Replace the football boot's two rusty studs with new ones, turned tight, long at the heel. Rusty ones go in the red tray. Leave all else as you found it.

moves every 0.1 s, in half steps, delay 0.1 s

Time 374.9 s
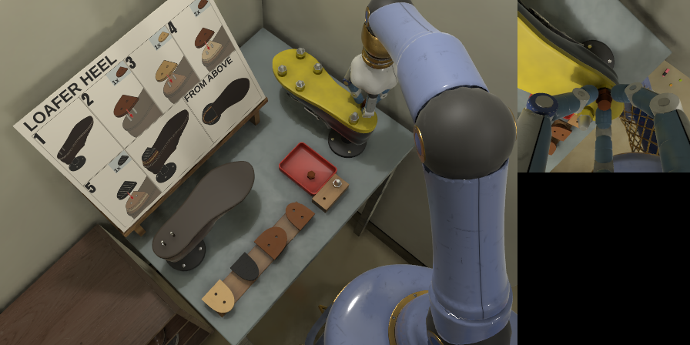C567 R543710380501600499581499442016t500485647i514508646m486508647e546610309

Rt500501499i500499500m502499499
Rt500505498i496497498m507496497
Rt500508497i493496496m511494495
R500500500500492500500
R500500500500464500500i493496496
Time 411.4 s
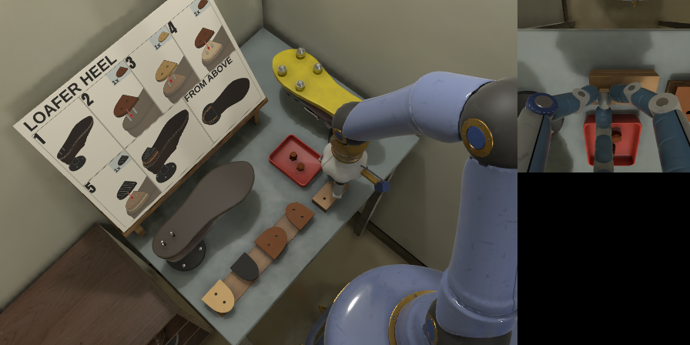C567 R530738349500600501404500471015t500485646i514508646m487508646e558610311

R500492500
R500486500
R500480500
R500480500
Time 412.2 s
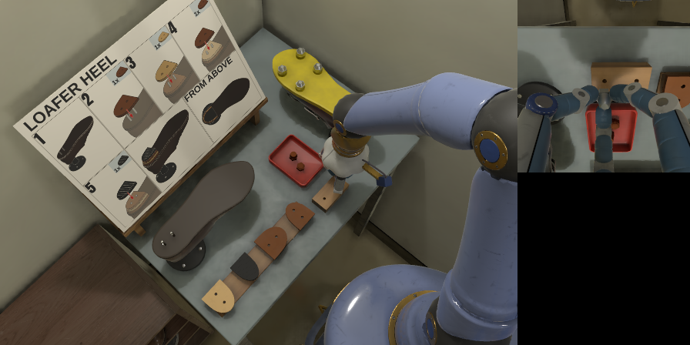C567 R529730350500600501404500471015t500485646i514508646m487507646e560606305

R501468502
R498466504500502500500
R497464502500512500500
R500464500500526500500
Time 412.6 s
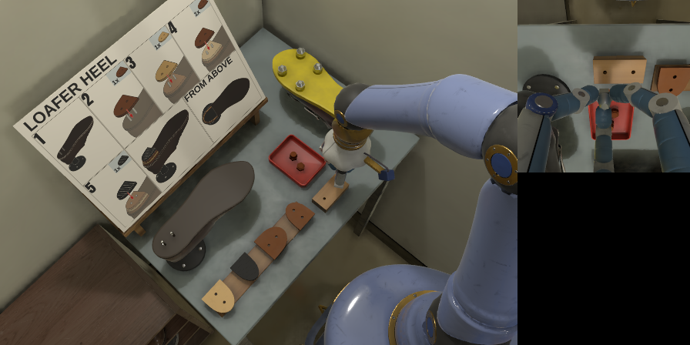C567 R529723350500600501403500474015t500485646i514508646m487507646e561604300

R500462500498532501500
R498458501498534501500
R499456503499534498500
R501458502499534498500
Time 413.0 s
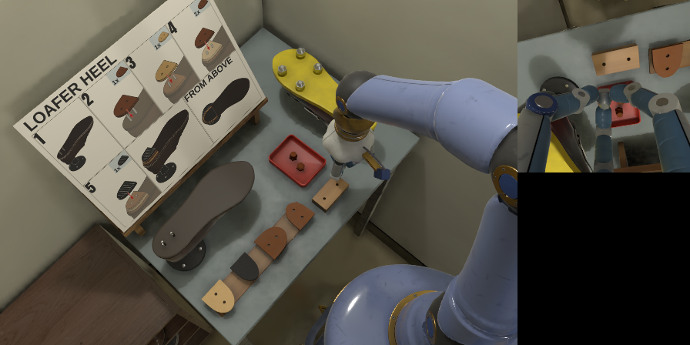C567 R529715350500600501400500498015t500485646i514508646m487507646e560602294

R503458505500532500500
R503458510500532500500
R507460515500532500500
R508464521498534501500
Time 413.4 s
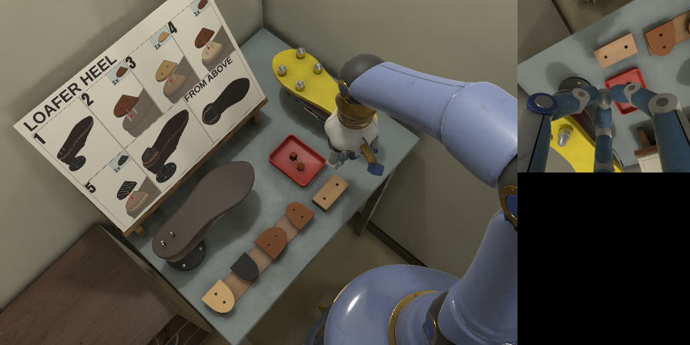C567 R530706352500600501402500521014t500485646i514508646m487507646e560601289

R514468527498534501500
R515476533500532500500
R517484536500532500500
R517488539499534498500
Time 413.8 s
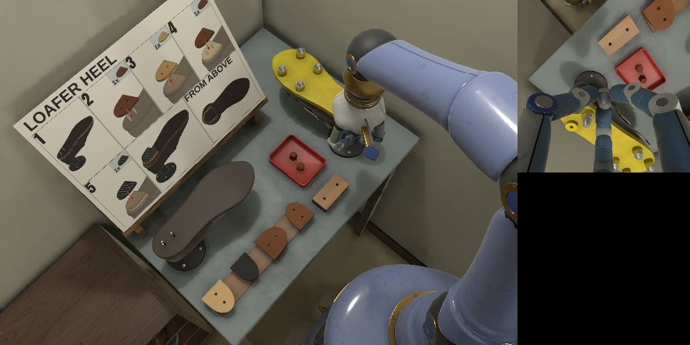C567 R533701358500600500410500544014t500485646i514508646m487507646e561601291

R517494539500534500500
R517498539502534499500t500502499
R517500539502532499500
R497500490500492500500t500500502i501501503m499501503
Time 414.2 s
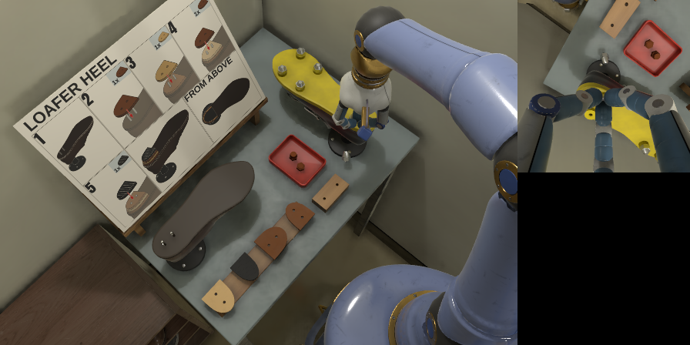C567 R536700365500600500422500563003t500490644i508505643m493504644e561602295

hold
Rt500501502m500500502
Rt500503501i498499501m503498501
Rt500504500i497498500m504498500
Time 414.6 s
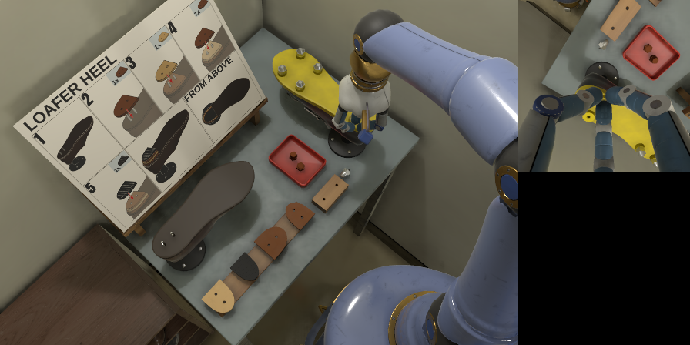C567 R535700363500600500418500557004t500490646i509506646m492505646e561602294

R498500497500496500500t500495500i503502500m495503500
R494506487500484496500t500488500i509505500m489506500
R492512479500474493500t500488500i510506500
R491516473500470493500t500492500
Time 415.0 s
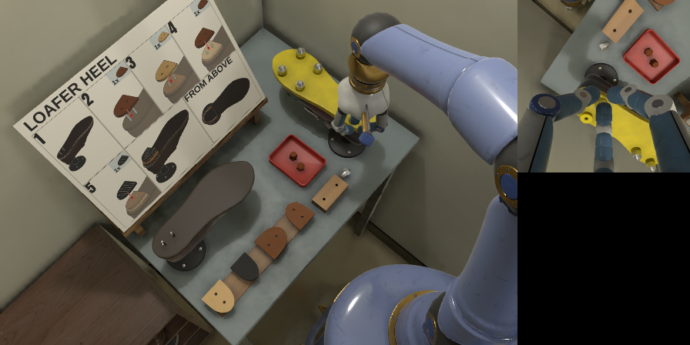C567 R535701361503600500413502549018t500482647i514508646m486508647e561602294

R491518473499468491500m496502500
R494518478499470491500
R493518481499470491500
R494518483500468493500
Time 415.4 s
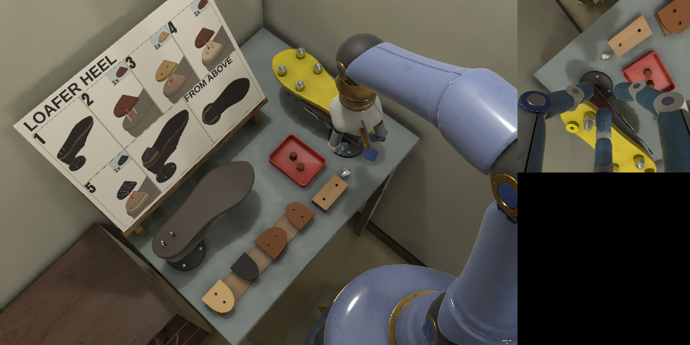C567 R533705356509600501404508528026t500479647i518511647m482510647e559602293

R494520487502468492500
R499520491502470492500
R499520494499470491500
R500522496499470491500
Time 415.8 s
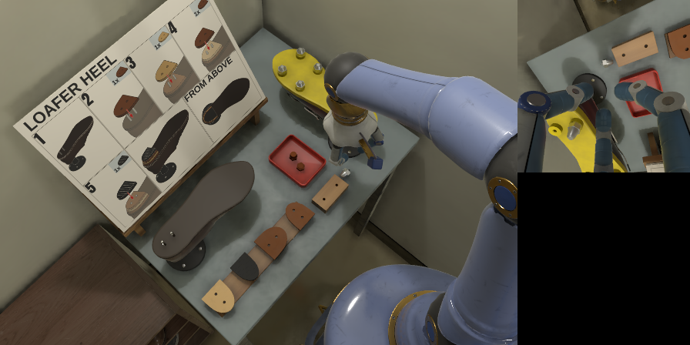C567 R533709354513599504401513509026t500479647i518511647m482510647e559602293

R499526498500470493500
R500526500502470492500
R499528498502470492500
R498530497502470492500
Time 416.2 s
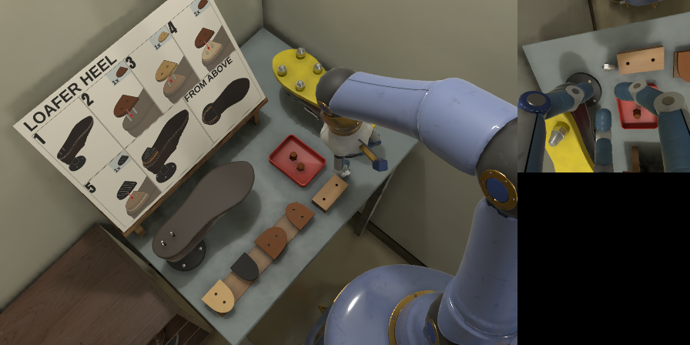C567 R533714354518598508403519487026t500479647i518511647m482510647e557603295

R499532498500470493500
R499532498499470491500
R499530498501470490500
R499530498502470492500
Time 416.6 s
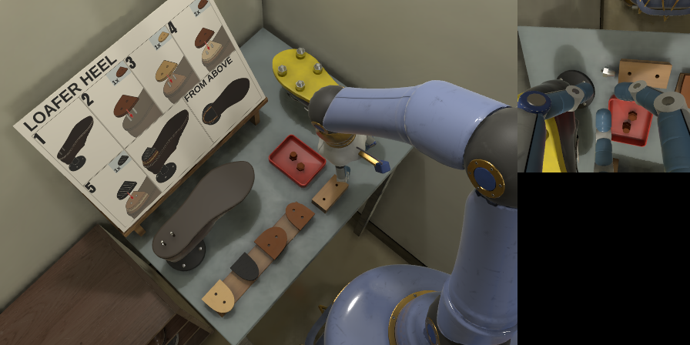C567 R532722354522597513410525464026t500479647i518511647m482510647e555605300

R501530497500470493500
R502530499500474493500
R504530502501478495500
R505530509502482496500
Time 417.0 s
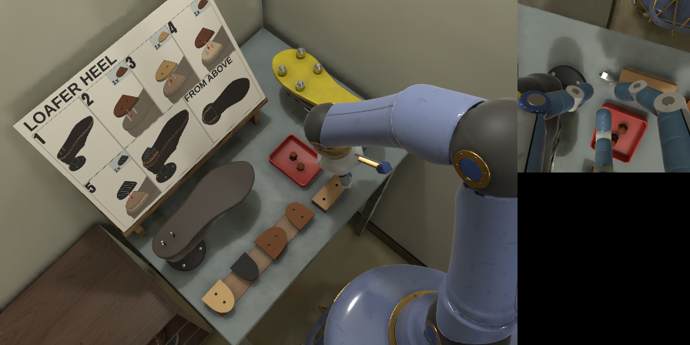C567 R532728354524595517420530448026t500479647i518511647m482510647e553606303

R507530512501486497500
R508528509500488496500
R507524508501490497500
R507522508502494499500
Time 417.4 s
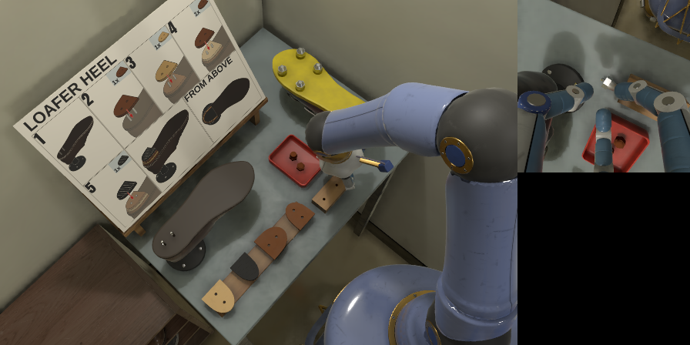C567 R534734356525595520426532441026t500479647i518511647m482510647e551609308

R505520509
R505520509
R505518509
R503514505500500500500
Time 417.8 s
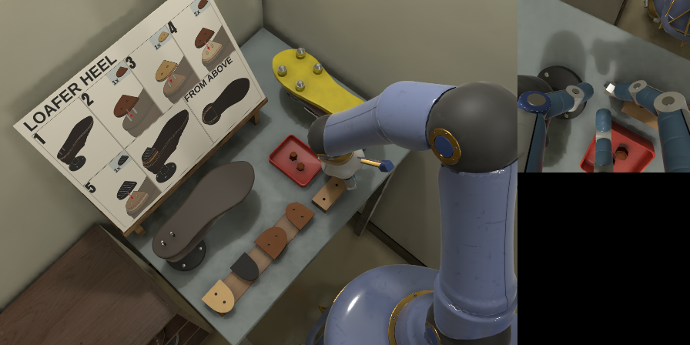C567 R535739358525595520426532440026t500479647i518511647m482510647e550611311

R503510505
hold
hold
hold
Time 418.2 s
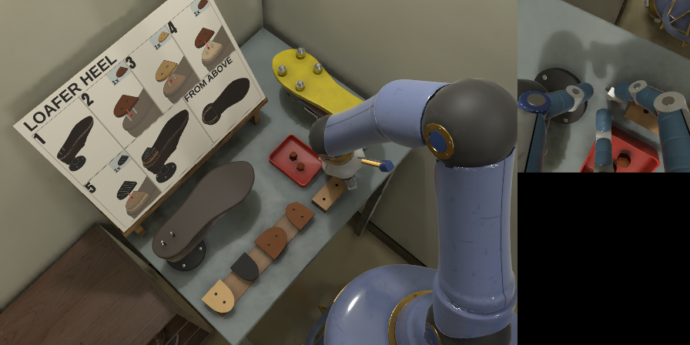C567 R535740358525595520427532440026t500479647i518511647m482510647e549612312

R500500500
R503504501
R505506501
R505508501
R504510502e505506511
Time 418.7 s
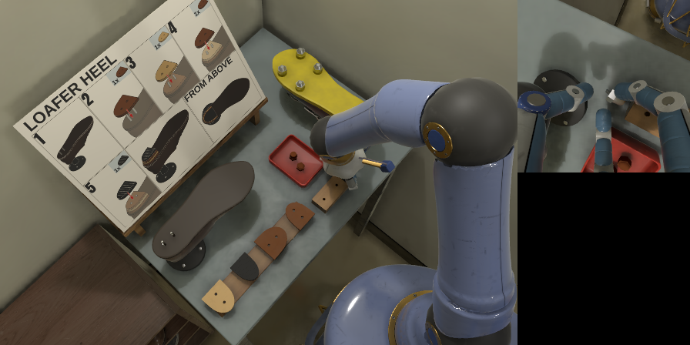C567 R536741358525595520427532440026t500479647i518511647m482510647e549613313

R502510503
R502510503
R501510502
R501510502
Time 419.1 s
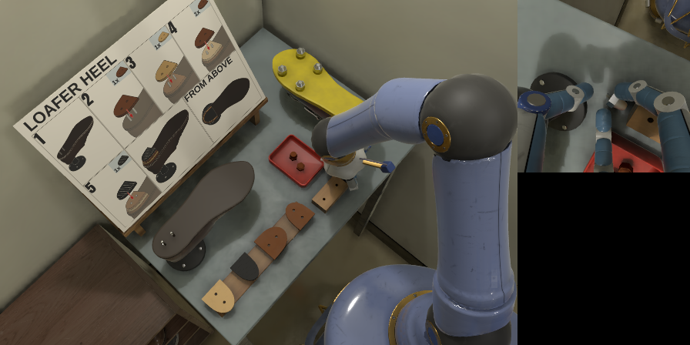C567 R537743359525595520427532440026t500479647i518511647m482510647e549614315

R503508501
R503506501
R500506500
R500506500
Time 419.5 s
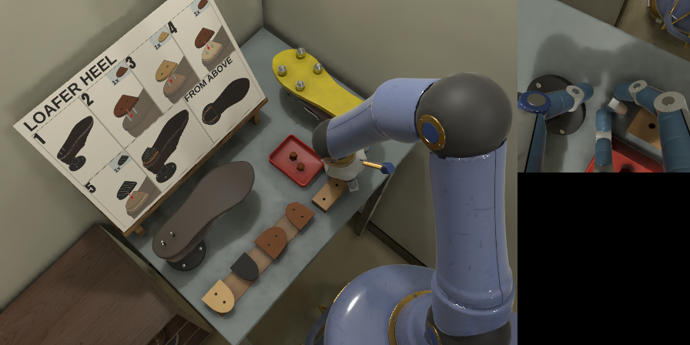C567 R537745359525595520427532440026t500479647i518511647m482510647e549615316

hold
hold
Ri498499500m502499500
hold
hold
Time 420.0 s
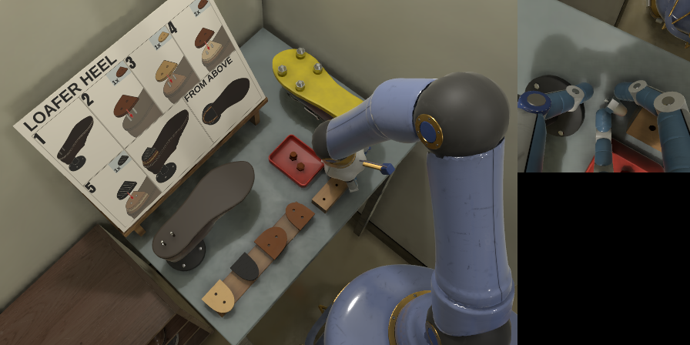C567 R537745359525595520427532440025t500479647i518510647m482510647e548615317

Ri498499500m502499500
Rm502499500
Ri498499500
Rm503500500
Ri498499500
Rm503500500
Ri498499500m504500499
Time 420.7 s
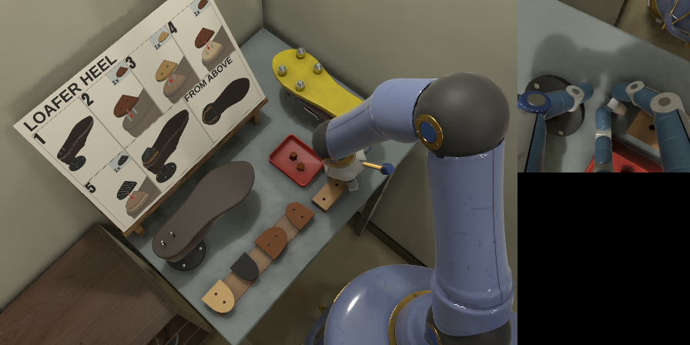C567 R537745359525595520427532440023t500479647i517509647m484509648e548615317

Ri497499500m505500499
Rm506500498
hold
Rm503498499
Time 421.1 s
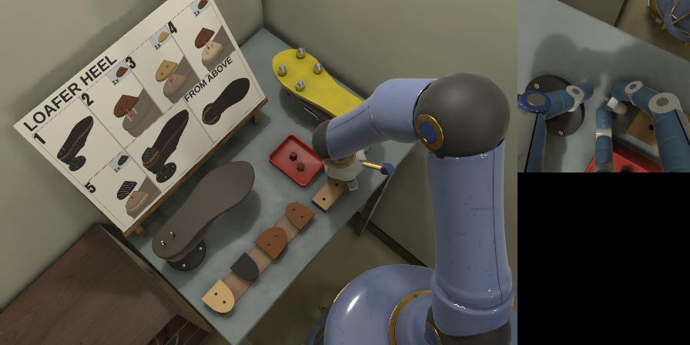C567 R537745359525595520427532440022t500479647i516509648m485509648e548615317

R500498500m505497498
Rm505496497
Rm506497497
Rm506498497
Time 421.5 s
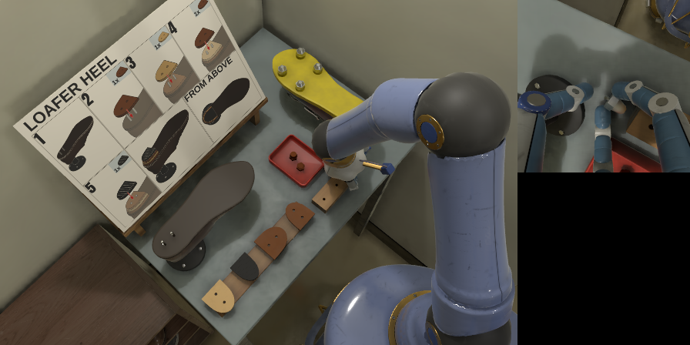C567 R537745359525595520427532440021t500479647i517509649m486506646e548615316

Rm506500498
hold
Ri496499498m500503501
Ri494499498m500504501
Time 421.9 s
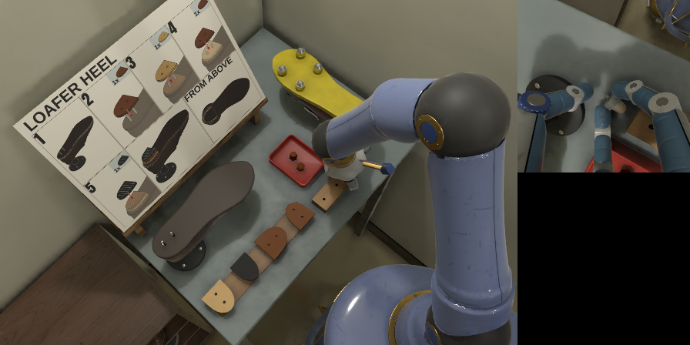C567 R537745359525595520427532440021t500479647i518509649m487506646e548615316

Ri492500497m501505501
Ri492500497
Ri492500497m506501499
Rm507499498
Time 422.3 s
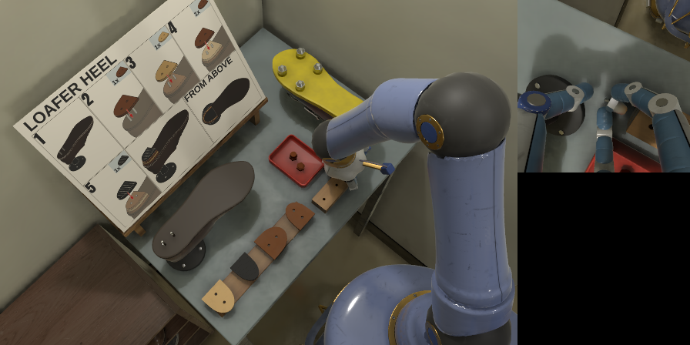C567 R537745359525595520427532440023t500479647i515509647m484511648e548615316

hold
hold
hold
hold
R500496500
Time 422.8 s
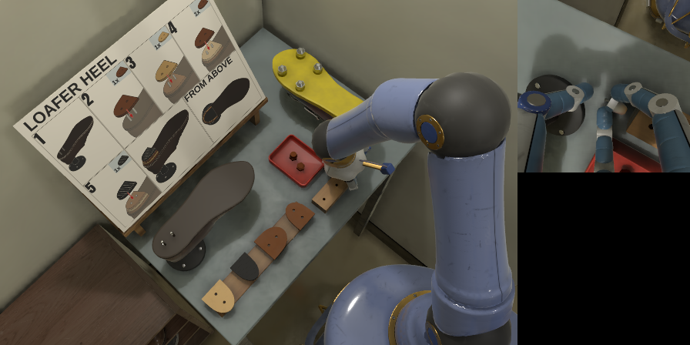C567 R537745359525595520427532440022t500479647i515509647m484510648e548615316

R500492500
R500490500
R500490500
R500490500
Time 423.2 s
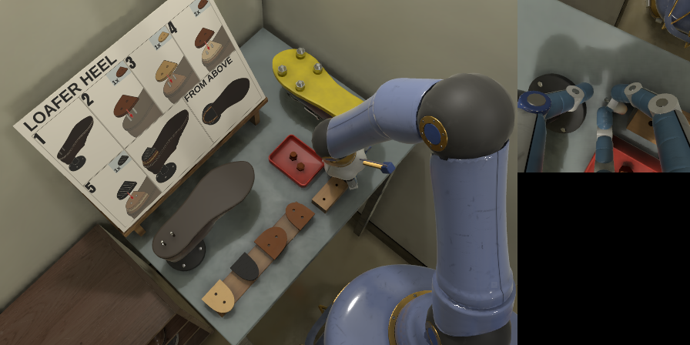C567 R537743359525595520427532440022t500479647i515509647m484511648e549614315

R499490498
hold
hold
hold
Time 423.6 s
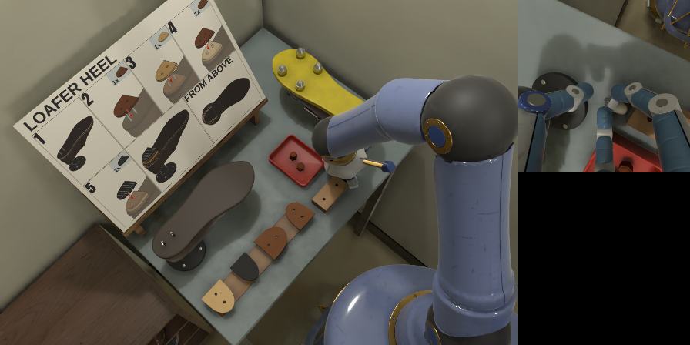C567 R537742359525595520427532440022t500479647i515509647m484511648e550613314

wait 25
R499490498500508500500
R498484497500516500500
R495482496500520500500
R494482494500520500500
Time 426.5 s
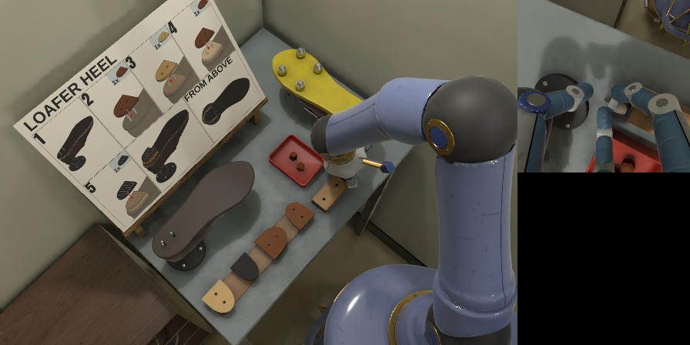C567 R537741358526595519423532444022t500479647i515509647m484511648e550613314

R496484493500520500500
R498486492500520500500
R499488494500522500500
R497488495498524501500
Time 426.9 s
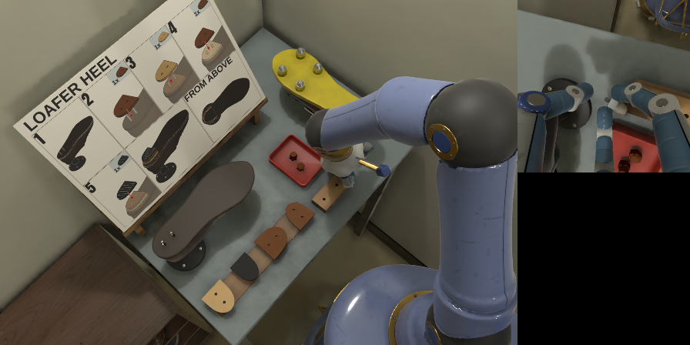C567 R536737357528595515416532456022t500479647i515509647m484511648e550612312

R499488494499528503500
R498490492499532503500
R499492491499534503500
R499492491498534504500
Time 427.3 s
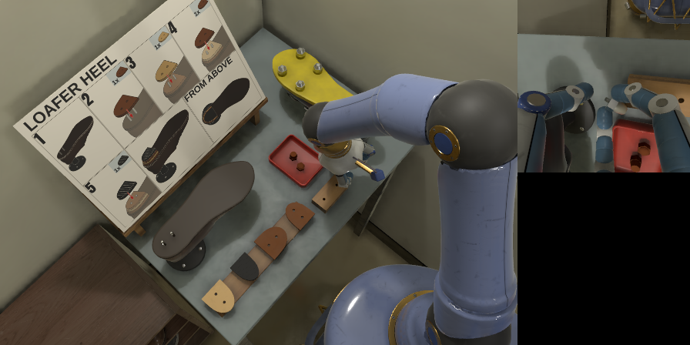C567 R536735356529595510409531473022t500479647i515509647m484511648e550611311

R501492490498534504500
R499494491499534503500
R499494494500534504500
R499494494499534505500
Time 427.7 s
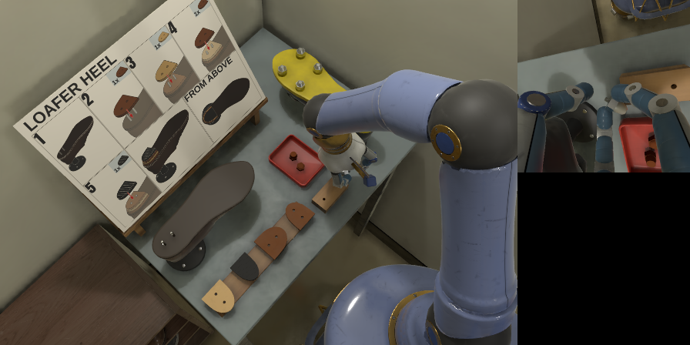C567 R535733353528596501404528500022t500479647i514509647m484511648e551611311

R500492493500532507500
R500494493501530506500
R502494492501530506500
R503494493502530508500
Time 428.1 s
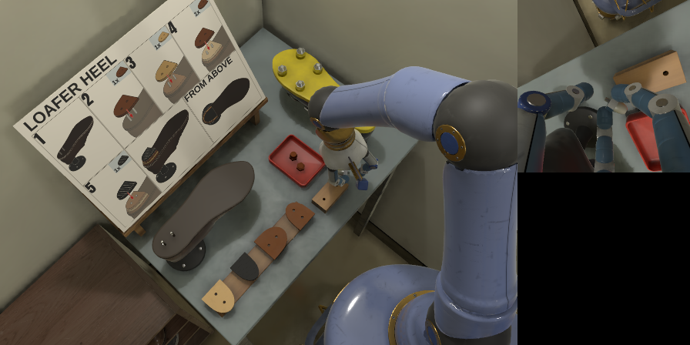C567 R535732352524597496405524519022t500479647i514509647m484511648e552610311

R502494496502530508500
R502494496502530508500
R501494495501528509500
R501494495501526509500
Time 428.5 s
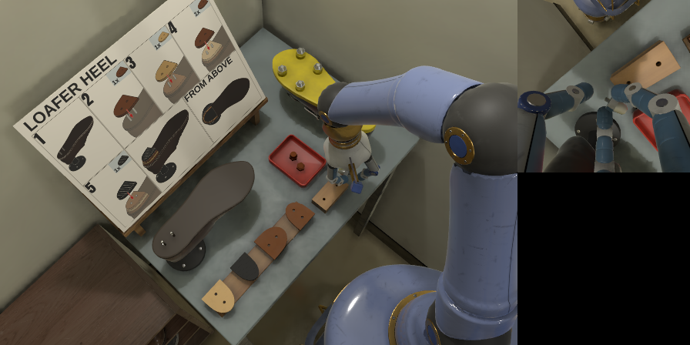C567 R536731351517598493411518543022t500479647i514509647m484511648e554609308

R501496497501518506500
hold
hold
Rt500497499i498498499m503496498
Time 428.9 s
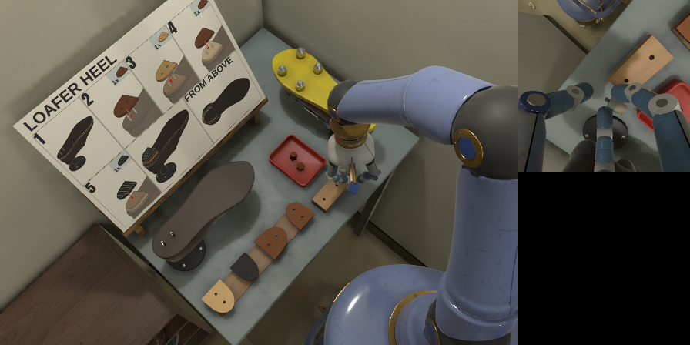C567 R536730350512599492416515552022t500479647i514509647m484511648e555608308

Rt500493501i497497498m504494497
Rt500492502i496496497
Rt500492502i497497498m504496498
Rt500492502i500500501m501501500
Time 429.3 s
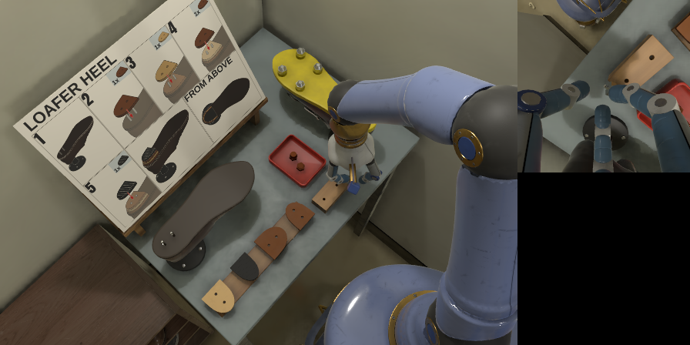C567 R536730350512599492416515552021t500472648i512506645m487505646e555608308

Rt500491502i502502502m499502501
Rt500491501
Rt500491501m499502501
Rt500491501
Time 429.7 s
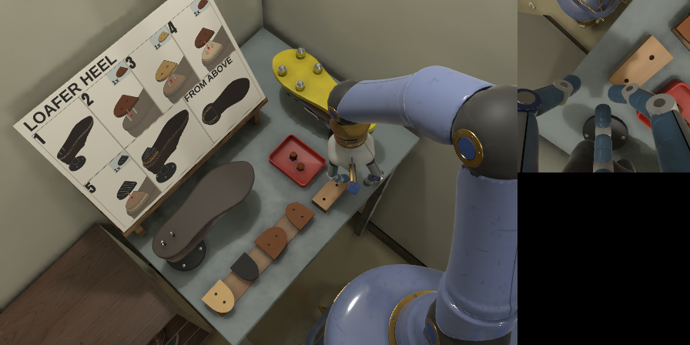C567 R536730350512599492416515551028t500463650i513507647m487507646e555608308

Rt500491500
Rt500491500
Rt500491500
Rt500497499i502502500m497501500
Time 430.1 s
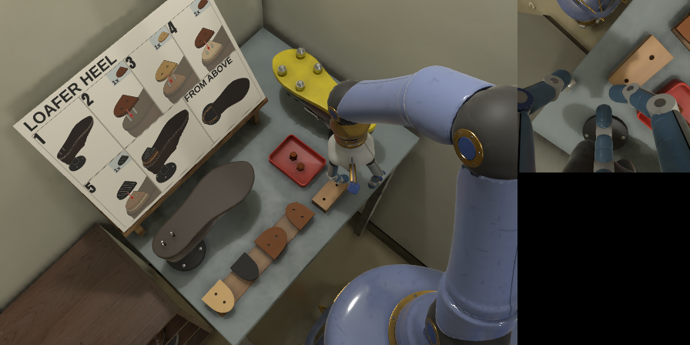C567 R536730350512599492416515551037t500451650i513507647m487508647e555608308

Rt500497499
Rt500497499i503502500
Rt500497498m498502499
Rt500497498i503501499m498502499
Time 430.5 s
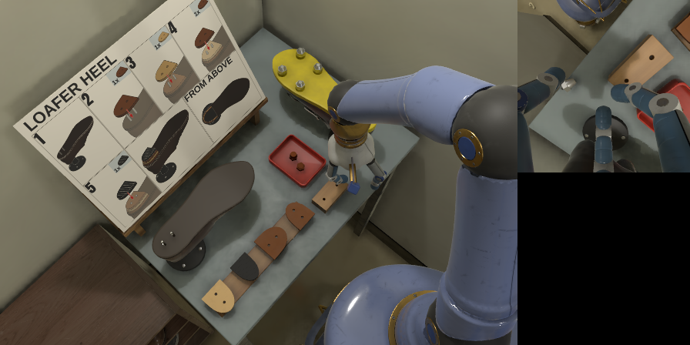C567 R536730350512599492416515551043t500447649i515509647m485509647e555608308

Rm498502499
Rt500501499i503502500m496502501
Rm496502501
Ri502501501m496502501
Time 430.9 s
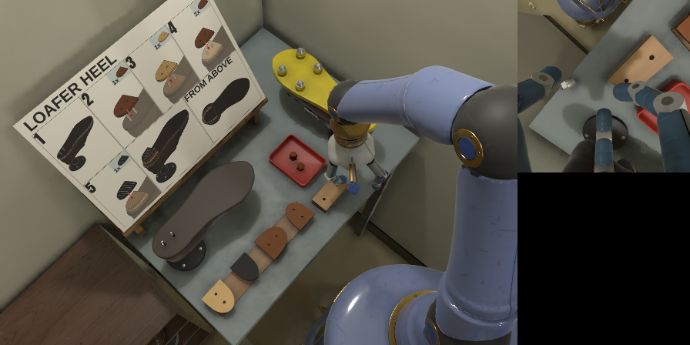C567 R536730350512599492416515551049t500445647i518510646m482511646e555608308

hold
hold
R504500500504494491500
R509500499507486484500
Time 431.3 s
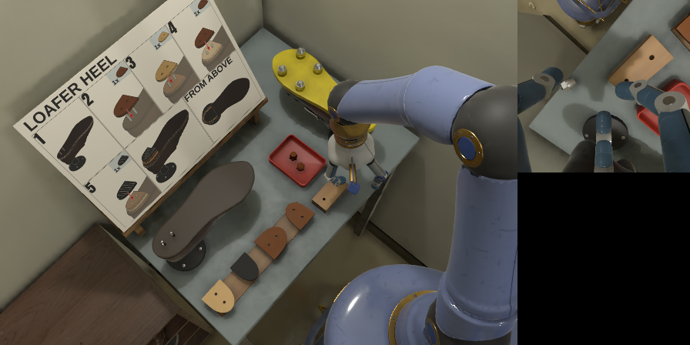C567 R536731350515599493415516550051t500446647i519511647m479512647e555608307

R511500498507482481500
R513500499510482482500
R511500498510484482500
R510500497509484480500
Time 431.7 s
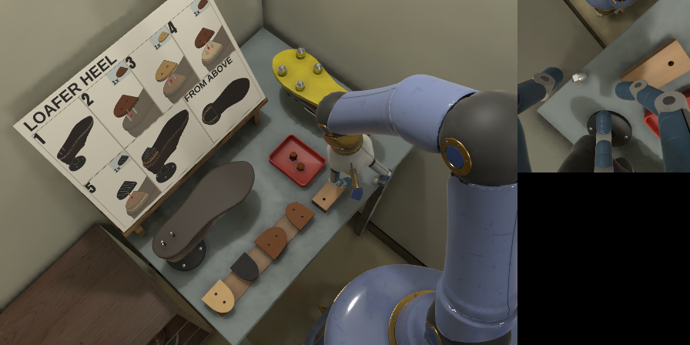C567 R539731350527596502412524541051t500446647i519511647m479513647e551608305

R511500498509484480500
R511500498509482480500
R510500497507482481500
R510502497507484481500
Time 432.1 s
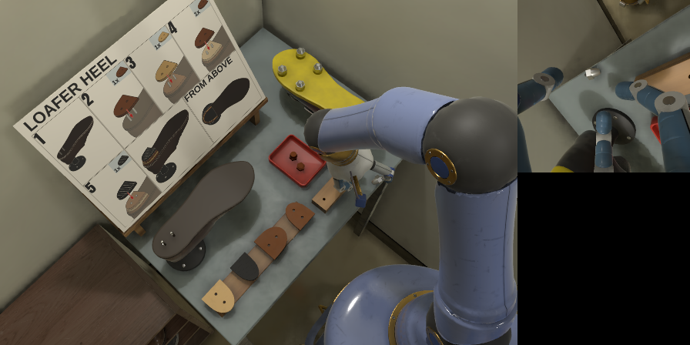C567 R541730350539591512411534531051t500446647i519511647m479513647e546608304

R512504497509484480500
R510504497510484482500
R510502497510482482500
R511502495509482480500
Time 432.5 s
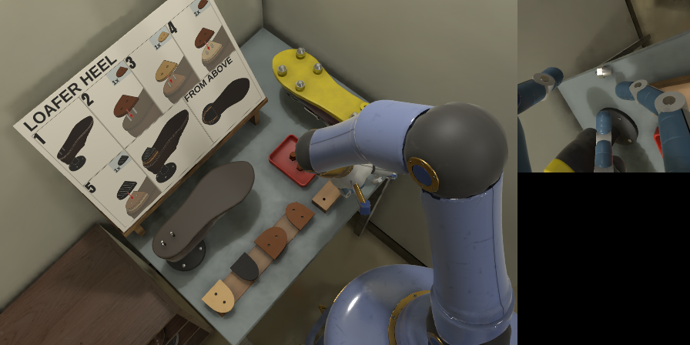C567 R543731349548585521413543524051t500446647i519511647m479513647e543609303

R510504494509482480500
R510506494510482478500e474512507
R509508492510480478500
R509508492510480478500
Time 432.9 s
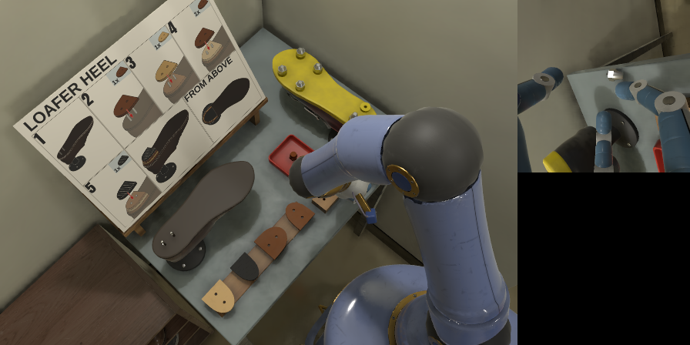C567 R546732349557575535418555515051t500446647i519511647m479513647e536611304

R511510491510478478500
R511512491513478478500
R509512492513480478500
R509512492512480477500
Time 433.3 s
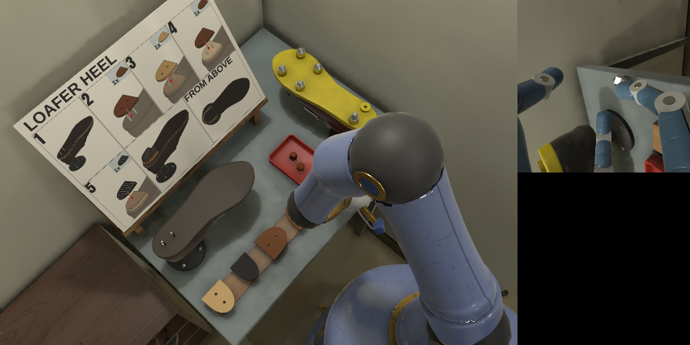C567 R548734347561562550426567508051t500446647i519511647m479513647e527616305

R509512495510480478500
R507512496510480478500
R505512497509480480500
R504512495508482483500
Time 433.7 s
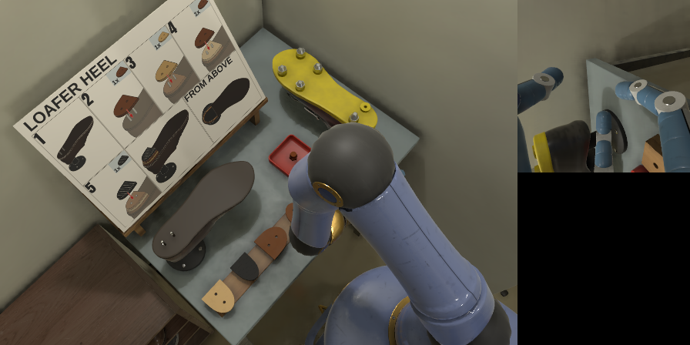C567 R549736347561548562437577503051t500446647i519511647m479513647e516625306

R505512497507488489500
R504510500503496493500
R504510502502498496500
R504508502501498497500
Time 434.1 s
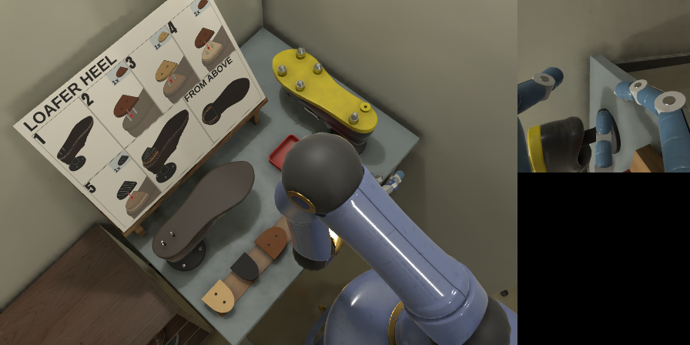C567 R550738346561543567441581502051t500446647i519511647m479513647e511630307

R504510502501498497500
R504508502
R501506502
R500502500500498500500
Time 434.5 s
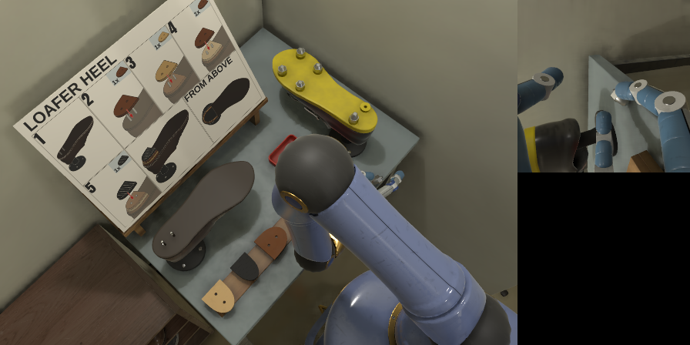C567 R551740347561541568442582502051t500446647i519511647m479513647e509633308

hold
hold
hold
R502500503
R504502507
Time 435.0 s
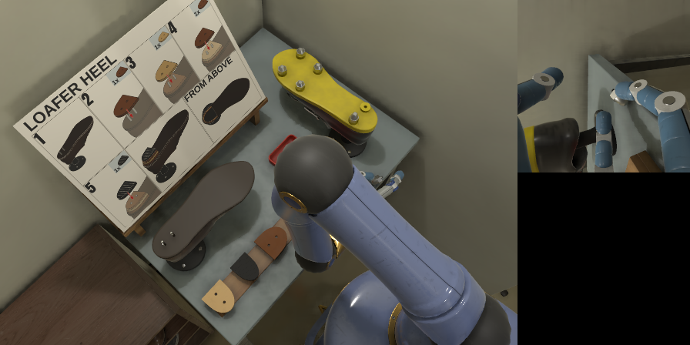C567 R551740347560541569442582501051t500446647i519511647m479513647e509633308

R507504508
R507506508
R507506508
R505506509
